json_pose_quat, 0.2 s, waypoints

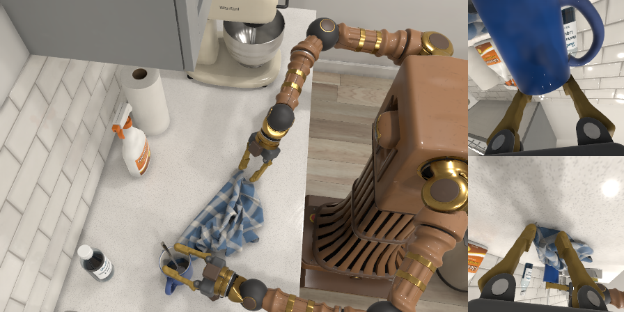R 521 127 36, 33 34 -88, -72 69 0, 36. L 670 440 107, 96 -27 -1, 27 96 1, 44. Camera 487 723 1118, 7 -51 -86, -99 -14 0
{"right": {"position": [0.521, 0.127, 0.036], "rotation": [0.224, -0.379, 0.893, 0.097], "gripper": 0.036}, "left": {"position": [0.670, 0.440, 0.107], "rotation": [0.697, 0.099, 0.704, -0.093], "gripper": 0.044}}

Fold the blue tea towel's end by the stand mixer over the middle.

{"right": {"position": [0.513, 0.126, 0.054], "rotation": [0.224, -0.379, 0.893, 0.096]}, "left": {"position": [0.671, 0.440, 0.099], "rotation": [0.691, 0.097, 0.710, -0.092], "gripper": 0.046}}
